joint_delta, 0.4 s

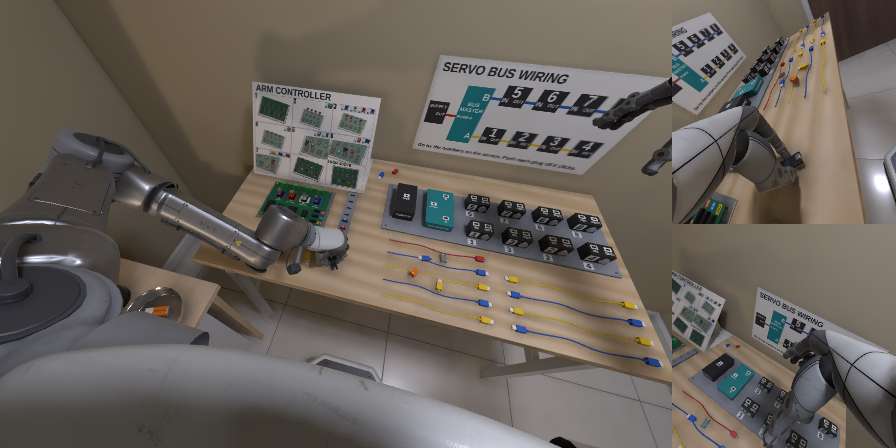R joints 56 94 -43 97 -71 59 -166, 584 -367 389, -5 29 -95, 99 17 0, 104, tips 9 -10 133, 25 112 135, 6 113 135, -11 113 131. L joints 55 60 -104 130 5 -37 63, 430 102 17, 2 -2 -100, -53 85 -3, 6, tips 16 -32 135, 17 -61 136, 7 -47 76, -11 -43 68. Torso joints 754. Base. Head 14 54. Camera 125 17 643, 56 14 -82, 25 -97 0

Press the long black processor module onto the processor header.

R500501500501500500500500m500500500 L522523515555525449525494t501486496i502512496m500500495r500499495 B500500500 E500500
